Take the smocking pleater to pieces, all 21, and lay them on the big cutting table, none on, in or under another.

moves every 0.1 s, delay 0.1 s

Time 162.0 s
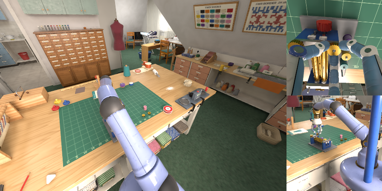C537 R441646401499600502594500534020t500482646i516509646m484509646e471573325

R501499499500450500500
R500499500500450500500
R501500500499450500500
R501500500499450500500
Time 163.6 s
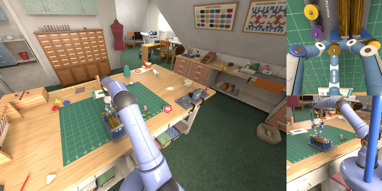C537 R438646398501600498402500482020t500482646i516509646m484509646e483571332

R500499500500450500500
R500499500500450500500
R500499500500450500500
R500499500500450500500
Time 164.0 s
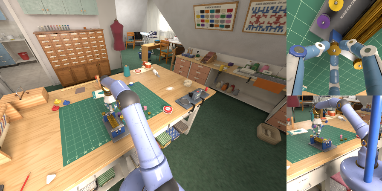C537 R439646398502600499440500420020t500482646i516509646m484509646e485571334

R500499500500450500500
R500499500500450501500
R500499500500451501500
R500499499500455500500
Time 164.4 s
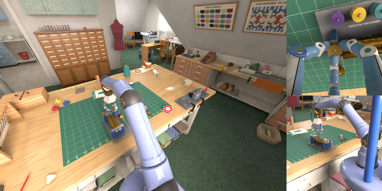C537 R440646398501600500509500400020t500482646i516509646m484509646e488572336

R500499499501462500500
R500499499500470500500
R500499499500479500500
R500499500500489500500
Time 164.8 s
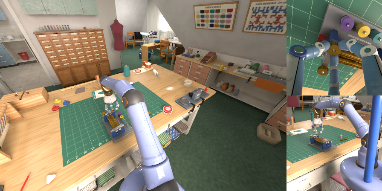C537 R441646399501600501550500413020t500482646i516509646m484509646e490572336

R500499499t500510495i487493493m513493493
Rt500508496i489495494m511494494
hold
Rt500507497i491496496m509495496
Rt500503499i497498499m503498499
Rt500499500i501500500m499500500
Rt500499500m499501500
Rt500498500i501501500m498501500
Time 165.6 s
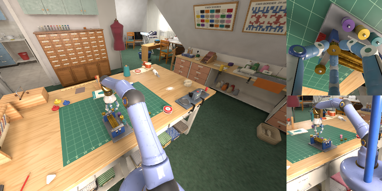C537 R441646399501600501555500416025t500479647i518510647m482509646e490572337

Rt500498500i502501500m498501500
R500500500t500495500i505503500m496503500
Rm496503500
hold
R500500500
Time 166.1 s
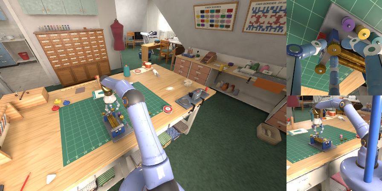C537 R441646399501600501555500416035t500474647i523512647m478512646e490573337

Ri500501500
hold
R500500500500501500500
R500500500500507500500
R501500500500515500500
R501499500500525500500
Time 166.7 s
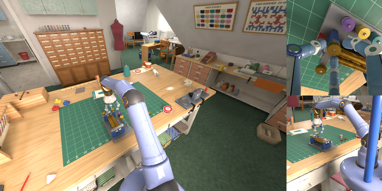C537 R441646399501600501549500413035t500474647i522513647m478513646e490572336

R500500500500534500500
R500500500500542500500
R500500500500547500500
R500500500500549500500
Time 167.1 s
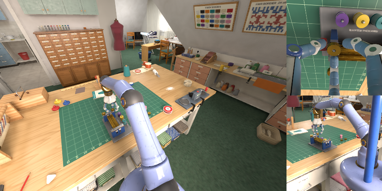C537 R440646398502600500497500400035t500474647i522513647m478513646e488572335

R500500500500549500500
R500499500500550500500
R500499499500550500500
R500499499500550500500
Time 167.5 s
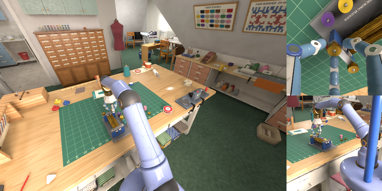C537 R439646398501600499430501429035t500474647i522513647m478513646e485571333

R500500499500549500500
R500500500500550500500
R500500500500550500500
R500500500500550500500
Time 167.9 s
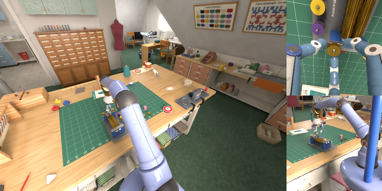C537 R438646398501600499401500485035t500474647i522513647m478513646e483570331

R500499500500550500500
R500499500500550500500
R500500500500550500500
R500500500500550500500
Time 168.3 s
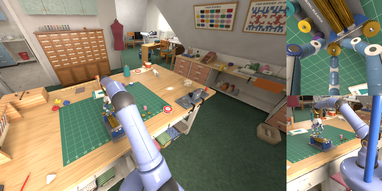C537 R438646400500600499423500564035t500474647i522513647m478513646e479571329

R500500500500550500500e490503495
R500500500500550500500e490503495
R500500500500549500500e492502496
R501499501500549500500e493501496
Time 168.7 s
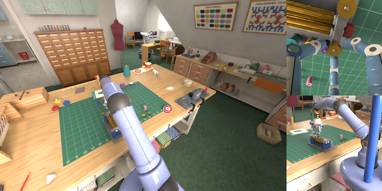C537 R439646401499600499487501599035t500474647i522513647m478513646e475571327

R501499500500550500500e493502496
R500499500500550500500
R500500500500550500500
R500500500500550500500
